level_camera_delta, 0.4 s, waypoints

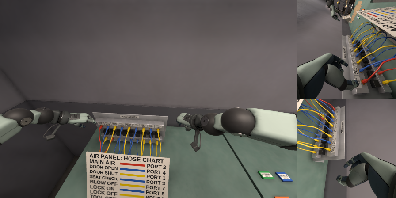R 176 403 331, 25 92 31, -65 -8 75, 17, tips 12 18 104, 13 60 105, 5 36 62, -8 34 55. L -340 450 382, 8 93 37, -94 19 -27, 32, tips 12 -9 104, 13 -70 106, 5 -37 62, -8 -34 55. Base. Camera 1593, 0 58 82, 100 0 0

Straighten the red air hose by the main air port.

R500499501500500500499t500500500i500500500m500500499r500500499 L536457492500467510501t500500500i500500500m500500499r500500500 B500500500
